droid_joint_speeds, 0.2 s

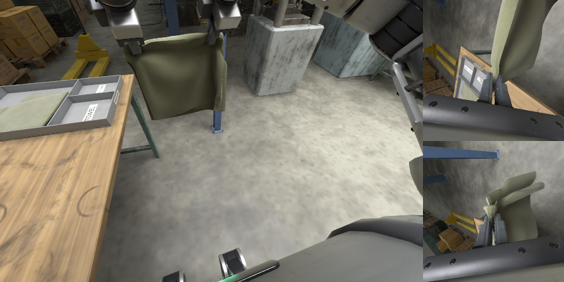R joints 103 38 -80 91 -108 83 139, 588 -168 330, 61 4 -79, -79 -5 -61, 7. L joints 117 13 -100 81 -98 79 -18, 575 27 331, 60 5 -80, -80 -4 -60, 6. Torso joints 397. Base. Head -17 49. Camera 114 -23 467, 63 -20 -75, -30 -95 0

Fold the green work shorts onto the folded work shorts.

[0.00, -0.01, 0.00, -0.02, 0.00, 0.00, -0.01, 0.94, 0.00, 0.01, 0.00, 0.00, 0.00, 0.00, -0.01, 0.94, 0.000, 0.140, 0.000, 0.00, 0.00, 0.00]
